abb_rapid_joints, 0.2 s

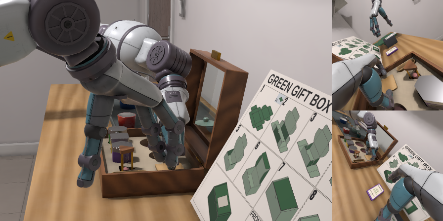R joints 95 88 -49 99 105 -69 -22, 647 -565 165, 0 0 -100, 85 53 0, 119, tips 21 -14 152, 30 130 154, 6 130 155. L joints 122 11 -94 75 118 -46 -38, 766 -259 41, -2 -16 -99, 0 99 -16, 33, tips 22 -22 141, 23 -95 142, 9 -56 79. Torso joints 357. Base. Camera 582 -1235 423, 17 95 -26, 98 -17 1
T_ROB_R: MoveAbsJ [94.7,88.3,-48.6,99.3,104.8,-69.3,-22.0], vmax, fine, tool0;
T_ROB_R: g_MoveTo 119.0;
T_ROB_R: Set_thumb [21.3,-13.5,151.9];
T_ROB_R: Set_index [29.9,129.6,153.6];
T_ROB_R: Set_middle [5.8,130.3,154.5];
T_ROB_L: MoveAbsJ [121.7,11.2,-93.9,74.6,117.9,-46.5,-38.0], vmax, fine, tool0;
T_ROB_L: g_MoveTo 33.1;
T_ROB_L: Set_thumb [21.6,-22.2,140.8];
T_ROB_L: Set_index [23.1,-95.2,141.7];
T_ROB_L: Set_middle [8.7,-56.2,78.9];
Set_torso [357.4];
Set_base [0.0,0.0,0.0];

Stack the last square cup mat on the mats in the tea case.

T_ROB_R: Set_thumb [21.3,-13.4,152.0];
T_ROB_R: Set_index [30.0,129.5,153.6];
T_ROB_R: Set_middle [5.7,130.2,154.5];
T_ROB_L: MoveAbsJ [121.6,11.2,-93.7,74.5,117.9,-46.5,-38.1], vmax, fine, tool0;
T_ROB_L: g_MoveTo 37.1;
T_ROB_L: Set_thumb [21.3,-18.7,141.5];
T_ROB_L: Set_index [22.8,-95.3,141.6];
T_ROB_L: Set_middle [8.7,-55.7,79.2];
Set_base [0.0,0.1,0.0];
